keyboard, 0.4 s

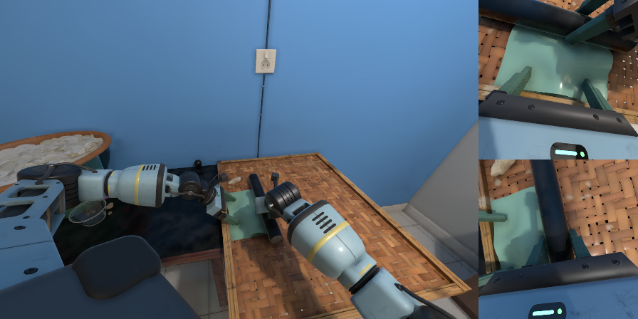R 99 496 411, -9 84 54, 99 1 16, 44. L -18 503 407, 68 72 11, 16 0 -99, 100. Camera 538, 0 55 83, 100 0 0

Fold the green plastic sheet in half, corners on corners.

R> d3 f1 w1 x10
